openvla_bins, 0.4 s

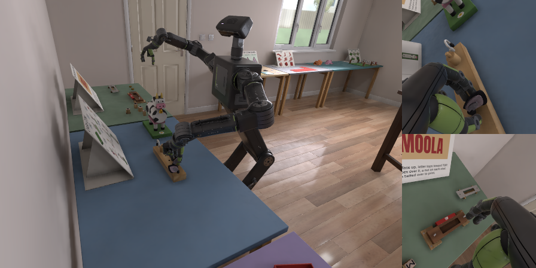R -374 -510 1641, -13 86 50, -83 -37 41, 76, tips 15 1 124, 24 92 125, 6 92 125, -10 41 66, -22 39 60. L -112 118 1050, -6 88 46, 49 43 -76, 28, tips 15 -25 124, 24 -69 125, 6 -69 126, -10 -40 66, -21 -39 59. Base. Camera 650, 6 -89 -46

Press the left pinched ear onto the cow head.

128 128 128 128 128 128 202 128 128 128 128 128 128 128 128 128 128 128 128 128 128 128 128 128 128 128 128 128 42 128 123 128 128 133 128 128 135 128 128 128 128 128 128 128 128 128 128
